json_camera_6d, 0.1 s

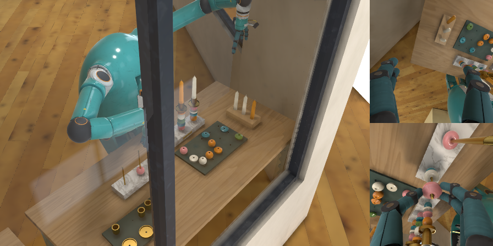R -135 101 1821, 4 59 80, -98 -14 15, 32, tips 0 -24 145, 12 25 146, -12 23 146. L 269 -393 2000, -1 75 66, -44 59 -67, 126, tips 0 75 145, 12 -74 147, -12 -74 147. Base. Camera 1432, 1 -75 -67
{"right": {"position": [-0.135, 0.101, 1.821], "rotation": [-0.196, 0.793, -0.577, -0.980, -0.136, 0.147], "gripper": 0.032, "thumb": [0.000, -0.024, 0.145], "index": [0.012, 0.025, 0.146], "middle": [-0.012, 0.023, 0.146]}, "left": {"position": [0.269, -0.393, 2.000], "rotation": [0.899, 0.297, -0.321, -0.438, 0.594, -0.675], "gripper": 0.126, "thumb": [0.000, 0.075, 0.145], "index": [0.012, -0.074, 0.147], "middle": [-0.012, -0.074, 0.147]}, "base": [0.000, 0.000, 0.000]}

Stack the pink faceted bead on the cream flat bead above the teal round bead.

{"right": {"position": [-0.135, 0.106, 1.825], "rotation": [-0.197, 0.792, -0.577, -0.980, -0.137, 0.147], "gripper": 0.017, "thumb": [0.000, -0.017, 0.143], "index": [0.012, 0.018, 0.145], "middle": [-0.012, 0.018, 0.145]}, "left": {"position": [0.269, -0.393, 2.000], "rotation": [0.899, 0.298, -0.321, -0.438, 0.595, -0.674], "gripper": 0.126, "thumb": [0.000, 0.075, 0.145], "index": [0.012, -0.074, 0.147], "middle": [-0.012, -0.074, 0.147]}, "base": [0.000, 0.000, 0.000]}
